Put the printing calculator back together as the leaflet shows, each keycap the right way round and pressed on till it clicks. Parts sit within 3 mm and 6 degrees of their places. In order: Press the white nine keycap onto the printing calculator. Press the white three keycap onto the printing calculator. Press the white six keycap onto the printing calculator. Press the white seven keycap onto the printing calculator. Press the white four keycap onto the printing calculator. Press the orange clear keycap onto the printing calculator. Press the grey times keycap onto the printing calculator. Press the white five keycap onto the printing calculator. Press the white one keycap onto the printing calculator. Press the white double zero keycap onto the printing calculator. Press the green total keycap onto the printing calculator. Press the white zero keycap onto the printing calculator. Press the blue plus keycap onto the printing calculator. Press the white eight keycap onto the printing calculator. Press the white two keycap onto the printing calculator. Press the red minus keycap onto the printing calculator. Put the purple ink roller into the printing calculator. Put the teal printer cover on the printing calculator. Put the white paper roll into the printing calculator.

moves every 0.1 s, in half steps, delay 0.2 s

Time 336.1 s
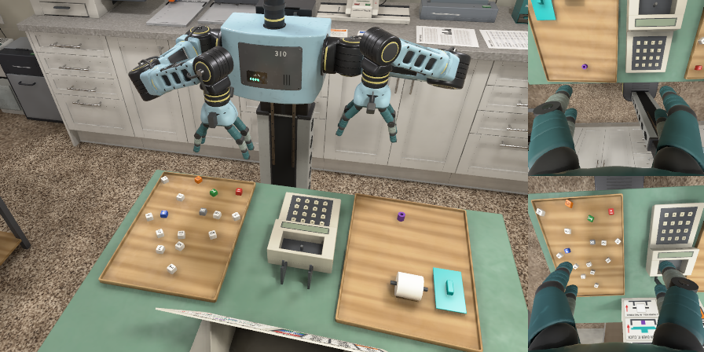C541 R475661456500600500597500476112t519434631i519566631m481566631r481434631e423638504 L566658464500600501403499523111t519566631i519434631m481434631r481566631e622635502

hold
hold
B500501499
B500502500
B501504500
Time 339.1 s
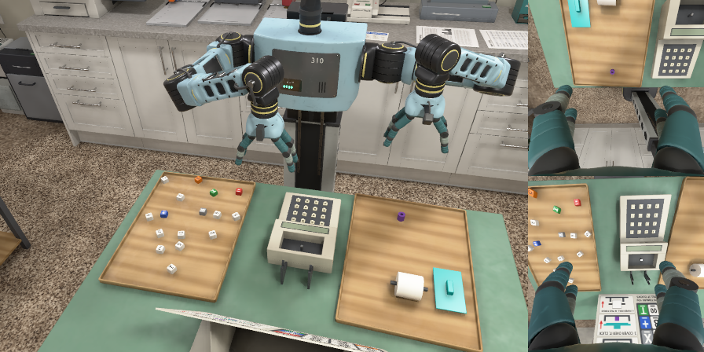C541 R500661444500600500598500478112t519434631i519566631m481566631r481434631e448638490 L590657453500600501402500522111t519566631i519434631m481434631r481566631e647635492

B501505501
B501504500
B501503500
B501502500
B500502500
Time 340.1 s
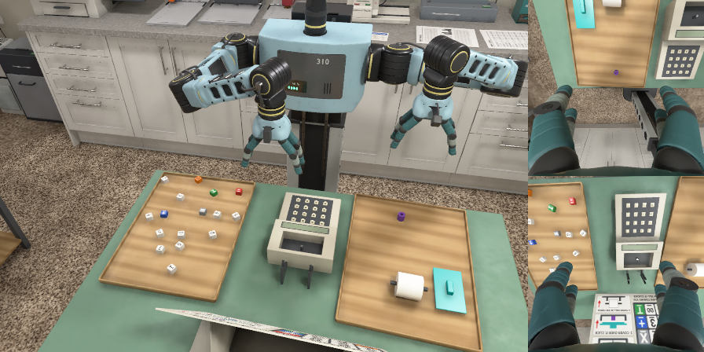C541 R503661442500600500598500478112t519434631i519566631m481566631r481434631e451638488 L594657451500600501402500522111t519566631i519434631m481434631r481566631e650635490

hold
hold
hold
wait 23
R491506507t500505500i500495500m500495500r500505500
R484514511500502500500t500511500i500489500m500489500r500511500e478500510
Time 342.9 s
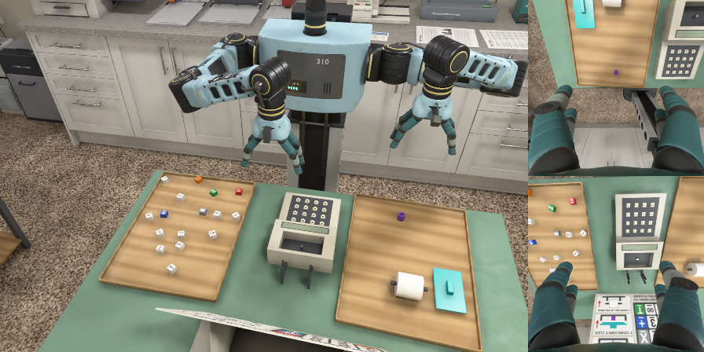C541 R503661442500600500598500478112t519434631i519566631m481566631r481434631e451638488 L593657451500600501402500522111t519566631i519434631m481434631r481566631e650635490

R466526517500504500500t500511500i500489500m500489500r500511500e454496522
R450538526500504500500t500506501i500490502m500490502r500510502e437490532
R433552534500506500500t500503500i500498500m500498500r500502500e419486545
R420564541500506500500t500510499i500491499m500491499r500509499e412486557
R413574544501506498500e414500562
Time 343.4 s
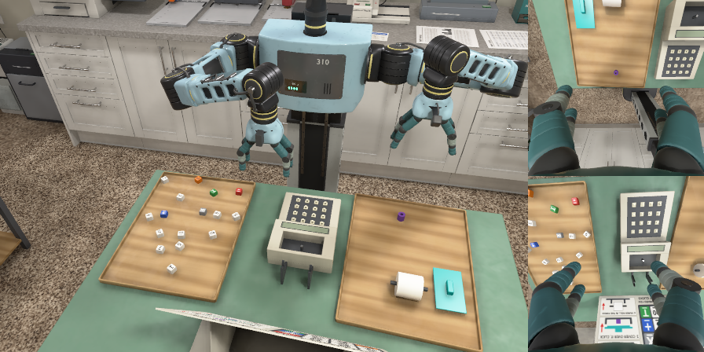C541 R496667445500600499597500476091t519446632i519553632m481553632r481447632e441637493 L593657451500600501402500522111t519566631i519434631m481434631r481566631e650635490

R410578544501506498500t500510499i500491499m500491499r500509499e419516566
R410580544503506499500t500512500i500489500m500489500r500511500
R411582547503506499500t500513500i500488500m500488500r500512500
R411586547502506501500t500513500i500488500m500488500r500512500
R414592546500506500500t500510500i500488500m500488500r500512500
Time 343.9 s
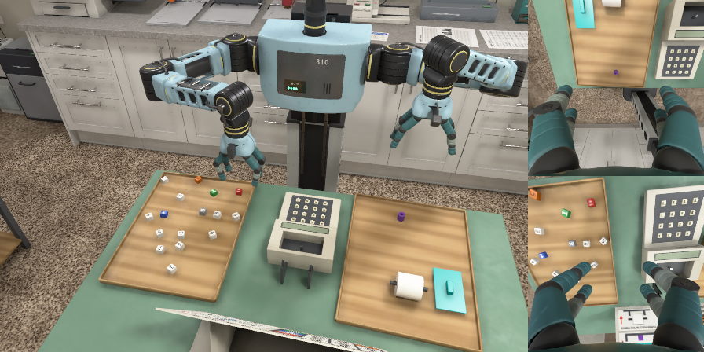C541 R479683454500600499596500472060t519464631i519539631m481539631r481461631e424640507 L593657451500600501402500522111t519566631i519434631m481434631r481566631e650636490

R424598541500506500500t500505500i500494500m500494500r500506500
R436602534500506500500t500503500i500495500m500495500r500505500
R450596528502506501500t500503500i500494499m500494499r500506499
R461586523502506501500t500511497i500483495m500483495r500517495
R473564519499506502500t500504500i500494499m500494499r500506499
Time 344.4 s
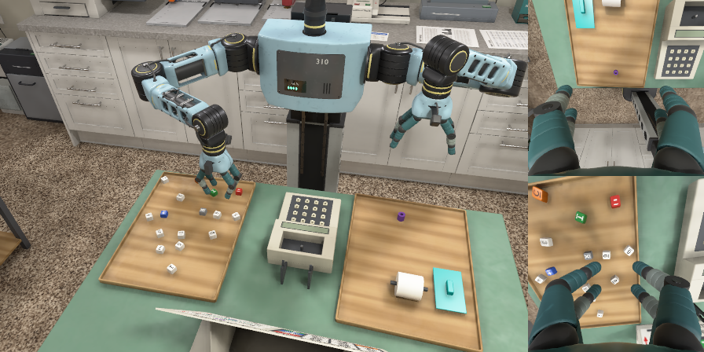C541 R464703461500600499595499467038t519474631i519528631m481528631r481472631e415648521 L593657452500600501402500522111t519566631i519434631m481434631r481566631e650636490

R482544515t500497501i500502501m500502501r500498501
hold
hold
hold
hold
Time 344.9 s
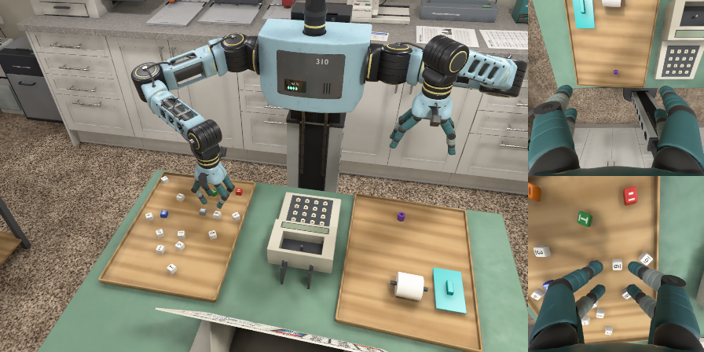C541 R460712464500600499594500465034t519474631i519525631m481525631r481475631e414651525 L593657451500600501402500522111t519566631i519434631m481434631r481566631e650635490

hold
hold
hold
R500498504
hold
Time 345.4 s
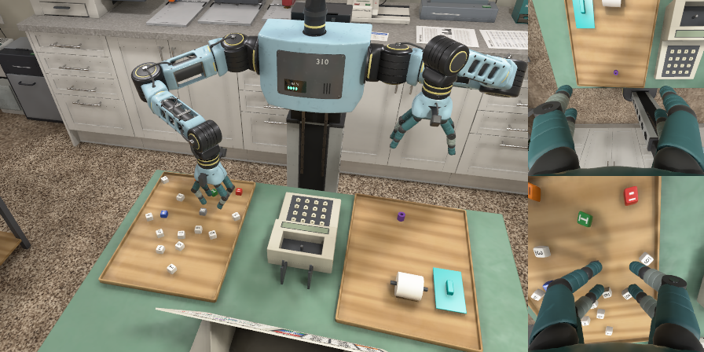C541 R460712464500600499594500465035t519474631i519526631m481526631r481475631e414651525 L593657451500600501402500522111t519566631i519434631m481434631r481566631e650635490

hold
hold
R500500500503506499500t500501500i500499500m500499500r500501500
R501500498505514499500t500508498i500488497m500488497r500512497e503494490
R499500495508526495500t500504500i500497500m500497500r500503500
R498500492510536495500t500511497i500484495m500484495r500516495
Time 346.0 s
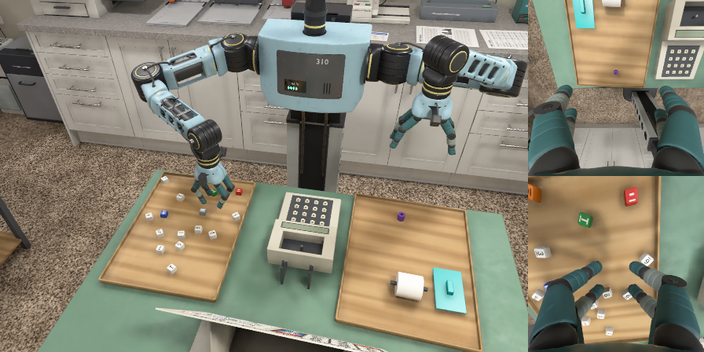C541 R460712464500600500593500463034t519475631i519525631m481525631r481475631e414650524 L593657451500600501402500522111t519566631i519434631m481434631r481566631e650635490

R495500485511542493500t500499501i500503501m500503501r500497501
R493502484512544491500
R491504480512544491500
R488506481511546490500
R488506481511546490500
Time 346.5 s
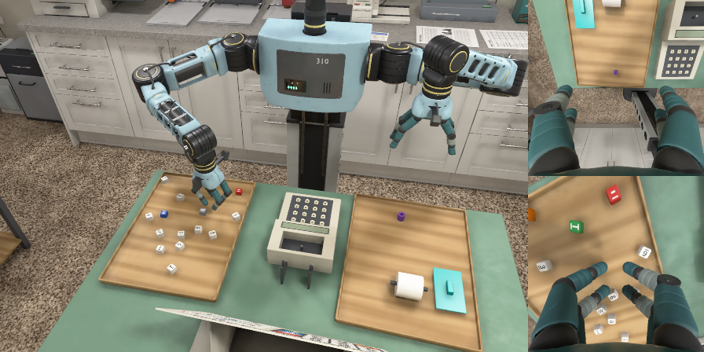C541 R459712461505600507580500441025t519479631i519520630m481520630r481480630e415651521 L593657451500600501402500522111t519566631i519434631m481434631r481566631e650635490

R486506480509546489500
R486506480509544489500
R486508480508544486500
R486508480507544485500
R486506480505546487500
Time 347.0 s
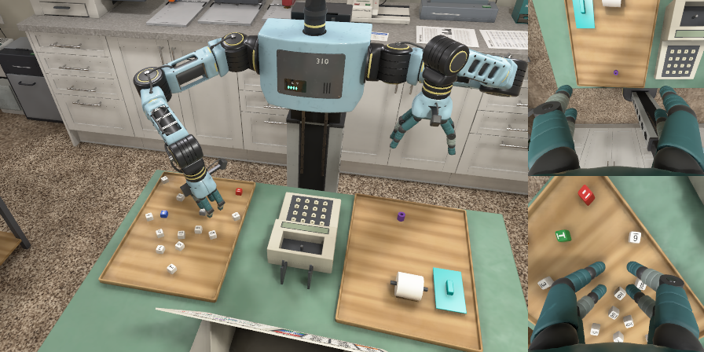C541 R457714457516598511557500418028t519478631i519522631m481522631r481478631e416653520 L593657451500600501402500522111t519566631i519434631m481434631r481566631e650635490

R485506482505546487500
R486506480504546486500
R484506481504546486500e497502505
R485504482502544485500
R486504485502544485500
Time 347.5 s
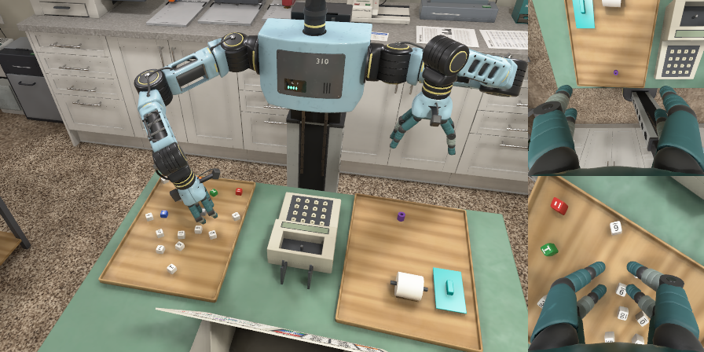C541 R454715452529595508528500404028t519478631i519522631m481522631r481478631e416654521 L593657451500600501402500522111t519566631i519434631m481434631r481566631e650635490

R488502486499544486500
R490502489500538488500
R494500494499530490500
R497500498
hold
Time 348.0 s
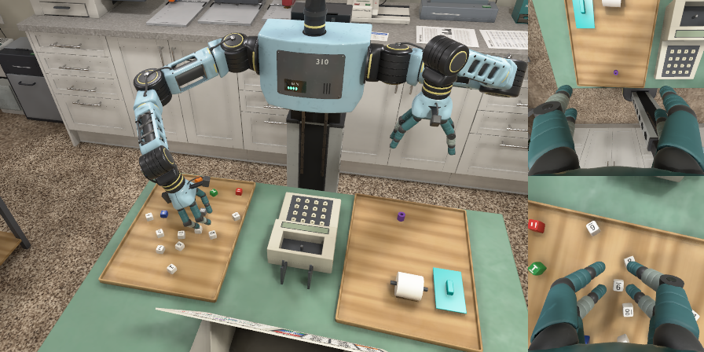C541 R452716449540592499499500400028t519478631i519522631m481522631r481478631e415655524 L593657451500600501402500522111t519566631i519434631m481434631r481566631e650635490

hold
hold
R500506500
R500514500
R501526498
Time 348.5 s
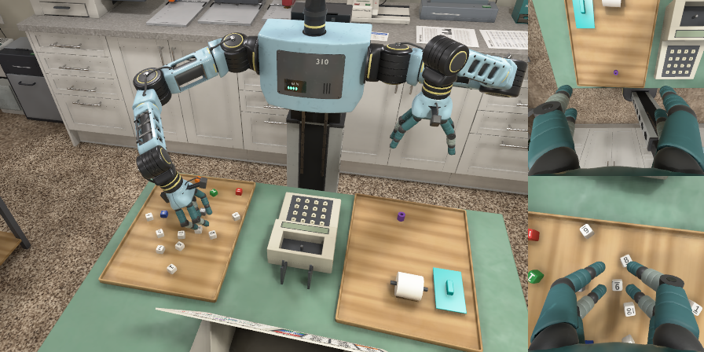C541 R451716448541591497493500400028t519478631i519522631m481522631r481478631e414655525 L593657451500600501402500522111t519566631i519434631m481434631r481566631e650635490

R501534498
R500534500
R499530502
R501520503
hold
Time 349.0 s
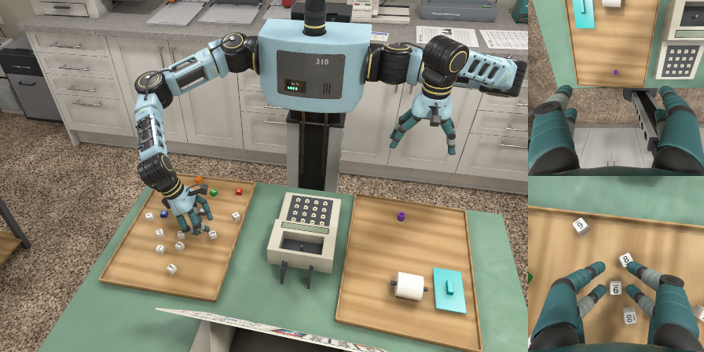C541 R451723448541591497493500400028t519478631i519522631m481522631r481478631e415657524 L593657451500600501402500522111t519566631i519434631m481434631r481566631e650635490

hold
hold
Rt500506500i500495500m500495500r500505500
hold
Rt500506500
Ri500495500m500495500r500505500
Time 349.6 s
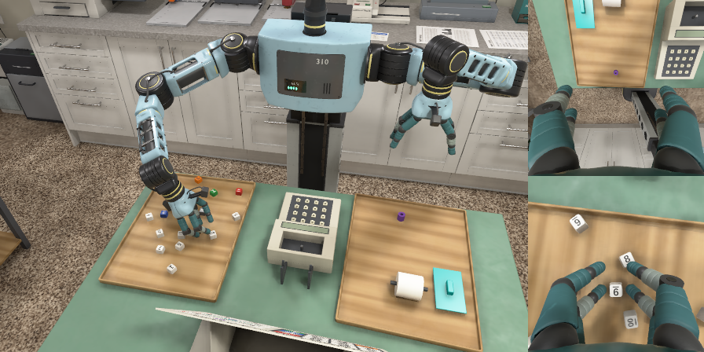C541 R452724448541591497493500400023t519481631i519520631m481520631r481479631e416658524 L593657451500600501402500522111t519566631i519434631m481434631r481566631e650635490

Rt500503499i500497499m500497499r500503499
Rt500507497i500491497m500490497r500510497
Rt500510496i500486494m500485494r500516494
Rt500510496i500485494m500483493r500517493
Rt500494503i500505503m500499501r500501501
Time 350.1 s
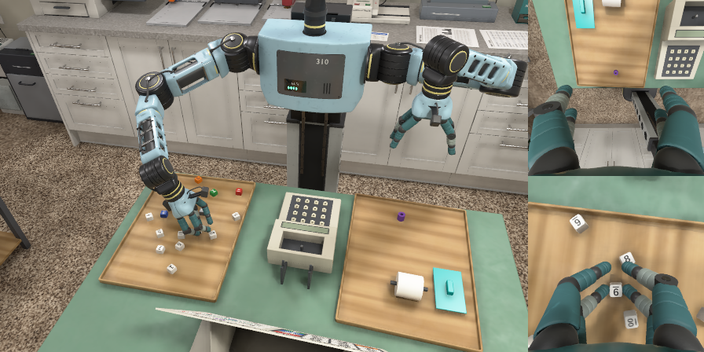C541 R452724448541591497493500400007t519489629i519512629m481516630r481484631e416658524 L593657451500600501402500522111t519566631i519434631m481434631r481566631e650635490

Rt500492503r500501501
Rr500502501
hold
hold
Rt500505500i500495500
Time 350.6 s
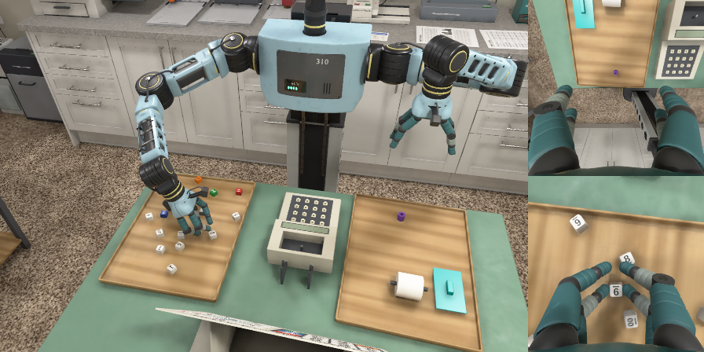C541 R451724448541591497493499400012t519486631i519514631m481517632r481484632e416658524 L593657452500600501402500522111t519566631i519434631m481434631r481566631e650635490

Rt500505500r500502499
Rt500505500i500495500m500498499
Rt500505500i500495500
Rt500505500i500495500
Rt500501499i500498499m500497499r500503499
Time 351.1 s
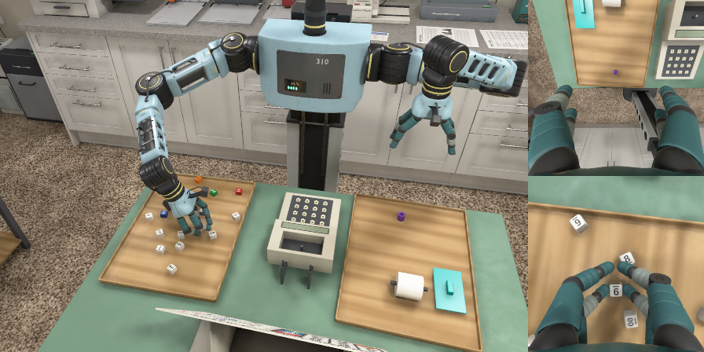C541 R451724448541591497493499400001t519492631i519509631m481516632r481484632e416658523 L593657451500600501402500522111t519566631i519434631m481434631r481566631e650635490

Rt500503498i500494497m500492497r500508497
Rt500507496i500488493m500485494r500515494
Rt500511494i500482490m500479491r500521491
Ri500483491
Ri500484491
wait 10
R500492500
R500484500
R500472500
R502464501
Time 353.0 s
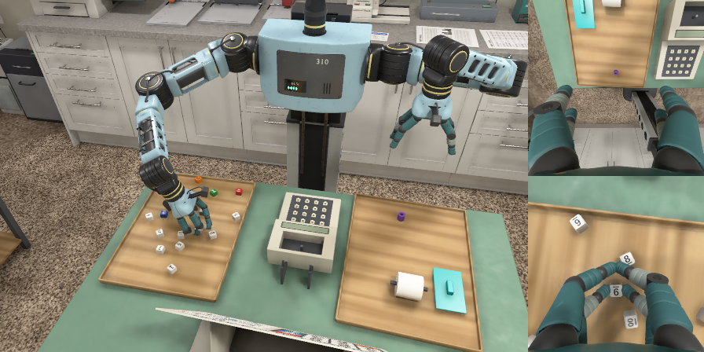C541 R451723448541591497493500400000t519494629i519505630m481515631r481485631e416658523 L593657451500600501402500522111t519566631i519434631m481434631r481566631e650635490

R501464503
R501470503
R499480502
hold
hold
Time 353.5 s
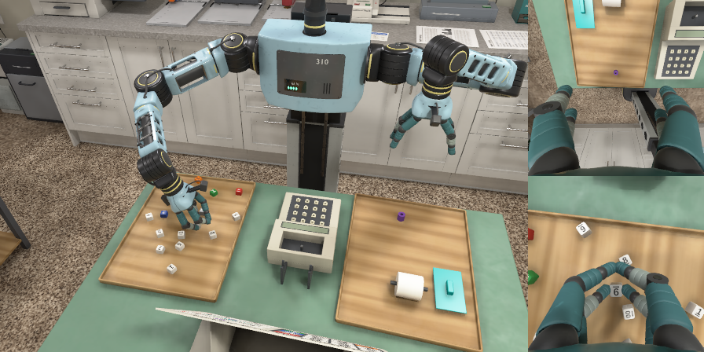C541 R452717448541591497493499400000t519494629i519505630m481515631r481485631e415656524 L593657451500600501402500522111t519566631i519434631m481434631r481566631e650635490

hold
R501498503
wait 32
R502494504500494500500
R507488504500486500500
R513480505500474500500
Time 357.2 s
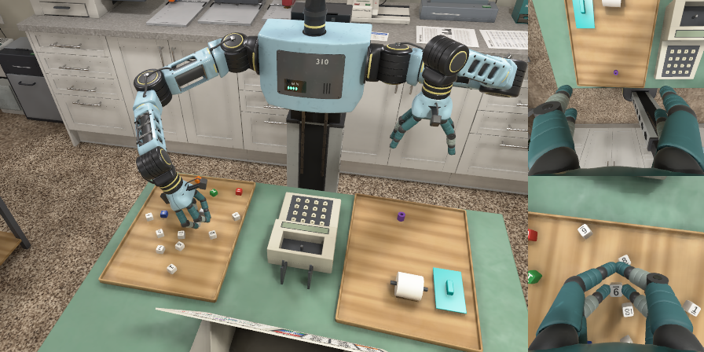C541 R452716448541591497494500400000t519494629i519505630m481515631r481485631e415655524 L593657451500600501402500522111t519566631i519434631m481434631r481566631e650635490

R520470505500464500500e511488474
R534458506500458500500
R547450507500454500500
R566454511500454500500
R582462514500454500500
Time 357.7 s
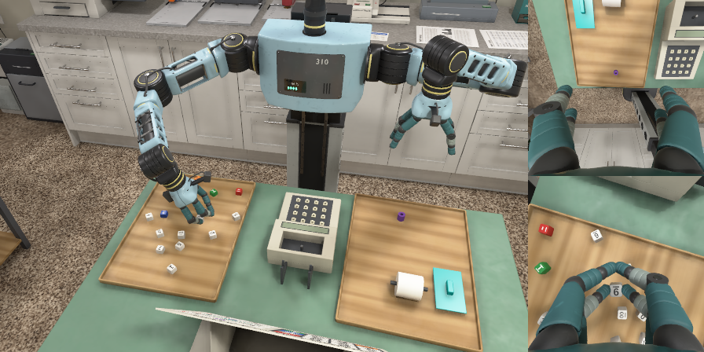C541 R457710449541591507518499402000t519494629i519505630m481515631r481485631e417653519 L593657451500600501402500522111t519566631i519434631m481434631r481566631e650636490

R594474514500454500500
R598486515501452498500
R600494516501452498500
R600498516501452498500e548500443
R600500516500454500500
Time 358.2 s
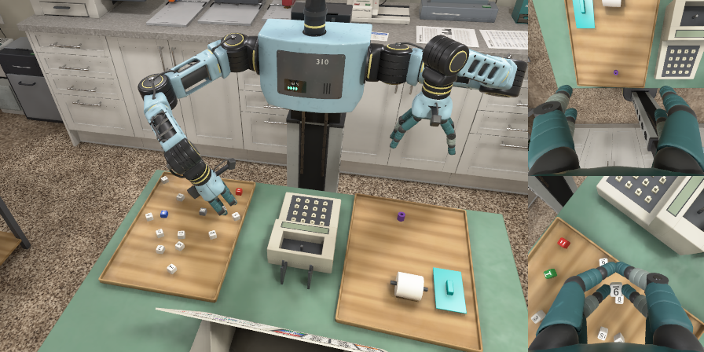C541 R475705451536591520549499413000t519494629i519505630m481515631r481485631e423654510 L593657451500600501402500522111t519566631i519434631m481434631r481566631e650635490

R600502516500454500500
R600500516500454500500
R599498517500454500500
R598498519500454500500
R598500519500452500500
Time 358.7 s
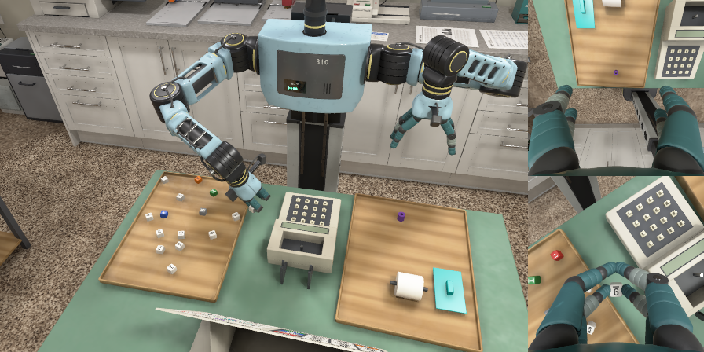C541 R495705454527591531575500434000t519494629i519505630m481515631r481485631e435654499 L593657451500600501402500522111t519566631i519434631m481434631r481566631e650636490

R597502516498452499500
R595506513498454499500
R586516505499456497500e593500462
R573524499501458498500
R554532495500468500500
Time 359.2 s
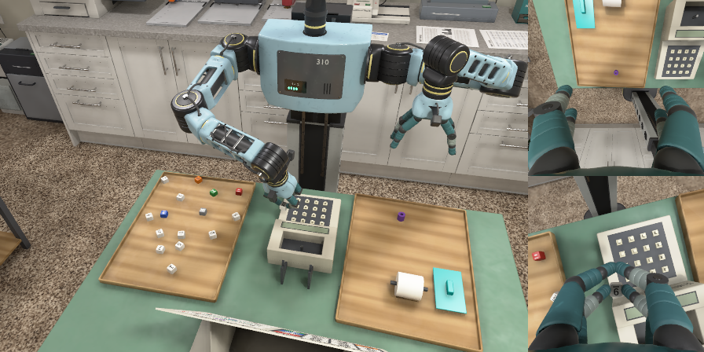C541 R515706456516591539593500462000t519494629i519505630m481515631r481485631e452655489 L594657451500600501402500522111t519566631i519434631m481434631r481566631e650635490

R542532492498478499500
R526528495
R516520496
hold
R504504500
